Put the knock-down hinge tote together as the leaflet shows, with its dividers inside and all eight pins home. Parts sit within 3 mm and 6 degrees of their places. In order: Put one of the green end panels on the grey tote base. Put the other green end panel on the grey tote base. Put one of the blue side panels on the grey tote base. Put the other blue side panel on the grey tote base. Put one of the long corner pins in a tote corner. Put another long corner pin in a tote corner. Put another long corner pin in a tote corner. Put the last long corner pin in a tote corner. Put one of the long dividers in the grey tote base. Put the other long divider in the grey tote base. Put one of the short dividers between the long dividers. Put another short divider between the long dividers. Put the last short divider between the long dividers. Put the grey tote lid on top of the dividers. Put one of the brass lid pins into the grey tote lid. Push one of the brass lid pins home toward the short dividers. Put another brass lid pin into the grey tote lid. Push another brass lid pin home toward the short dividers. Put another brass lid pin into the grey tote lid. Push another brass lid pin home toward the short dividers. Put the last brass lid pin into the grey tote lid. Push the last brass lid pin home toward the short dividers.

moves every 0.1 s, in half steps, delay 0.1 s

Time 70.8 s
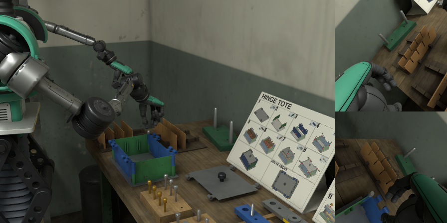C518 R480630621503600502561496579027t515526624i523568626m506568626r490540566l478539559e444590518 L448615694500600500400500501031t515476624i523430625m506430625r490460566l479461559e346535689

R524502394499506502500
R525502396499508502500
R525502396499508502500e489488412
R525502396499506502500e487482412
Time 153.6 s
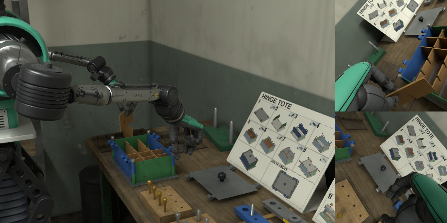C518 R507615517500600500565500576031t515524624i524570625m506570625r490540566l478539560e438548436 L455623636506600499401506516000t514462624i524450626m506448625r490458556l478458551e348564669

L527500437499538498500
L527500437499536498500
L529500437499536498500
L529500437498538501500
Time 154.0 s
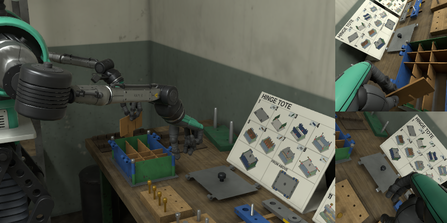C518 R507615517500600500565500576031t515524624i524570625m506570625r490540566l478539560e438548436 L462624623507600498410507542000t514462624i524450626m506448625r490458556l478458551e358568668

L527500437499538498500
L526504440499536498500
L523510446499532498500
L517516462500522500500t504482494r500499500
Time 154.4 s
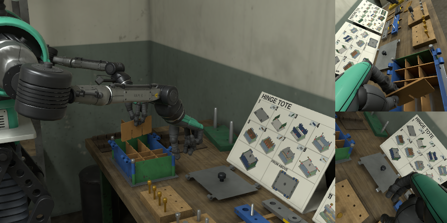C518 R507615517500600500565500576031t515524624i524570625m506570625r490540566l478539560e438548436 L467625609506600495425508565000t514462624i524450626m506448625r490458556l478458551e370573664

L509522479500512500500
L502516491
hold
hold
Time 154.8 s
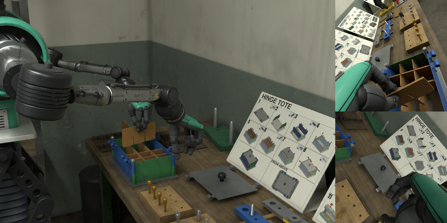C518 R507615517500600500565500576031t515524624i524570625m506570625r490540566l478539560e438548436 L469628605506600495430508571000t515462624i524450626m506448625r490457556l478458551e375576661

hold
L502498499500492500500
L502498499500486500500
L501498498502484499500
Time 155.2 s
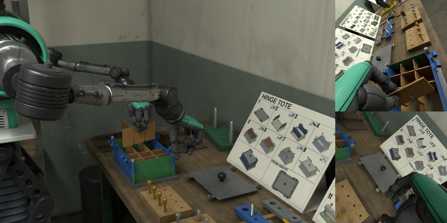C518 R507615517500600500565500576031t515524624i524570625m506570625r490540566l478539560e438548436 L469628605506600495428508568000t515462624i524450626m506448625r490457556l478458551e375576661

L499498498502486499500
L500498500
hold
hold
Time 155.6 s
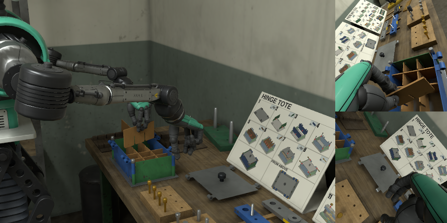C518 R507615517500600500565500576031t515524624i524570625m506570625r490540566l478539560e438548436 L470628605507600496422507563000t515462624i524450626m506448625r490457556l478458551e374576661

L500512500
L500524500500502500500
L500518500500510500500
L500506500500520500500
